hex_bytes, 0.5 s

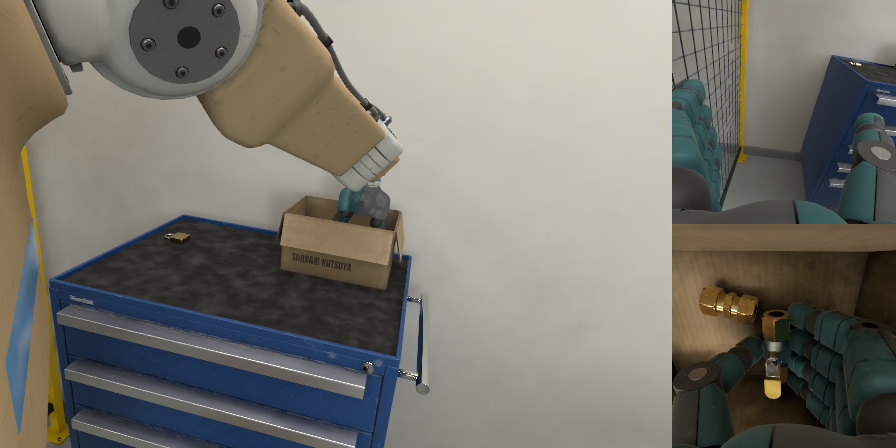R 89 380 885, -2 100 -1, 97 2 -23, 25, tips 0 -36 183, 43 14 183, 14 14 183, -14 14 183, -43 14 183. L -881 385 400, 22 7 97, 96 -18 -21, 156, tips 0 97 180, 43 -93 183, 14 -93 183, -14 -93 183, -43 -93 183. Camera 1381, 3 32 95, 99 -11 0

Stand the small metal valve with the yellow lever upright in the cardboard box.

80080782E800800800EFF800800800800800800800800800800800800800800800800800800800800800000800800800800800800800800800800800800800800800
